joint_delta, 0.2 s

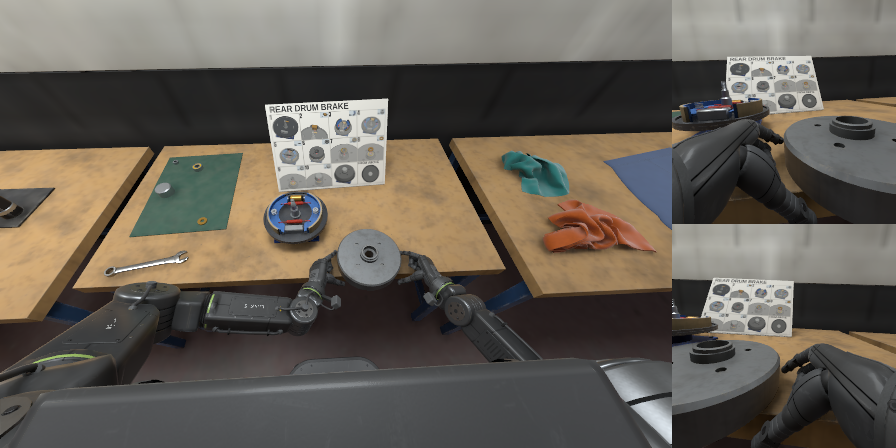R joints -25 37 -11 106 56 -5 17, 409 -223 10, 39 61 -69, 92 -24 31, 55, tips 13 -11 103, 16 78 107, 5 37 63, -8 33 56, -18 33 50. L joints 40 29 -105 103 -42 -63 148, 412 -24 9, 38 -61 -69, -92 -22 -31, 60, tips 13 11 103, 17 -88 104, 5 -36 62, -8 -34 56, -18 -33 50. Torso joints 783. Base. Head -3 54. Camera 124 -4 643, 58 -3 -81, -5 -100 0

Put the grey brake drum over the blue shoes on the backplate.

R493496479483484577478503t501500500i497510497m500500501r500500500l500500500 L476485497473437468505501t500500500i496498499m500500500r500500500l500500500 B500500500
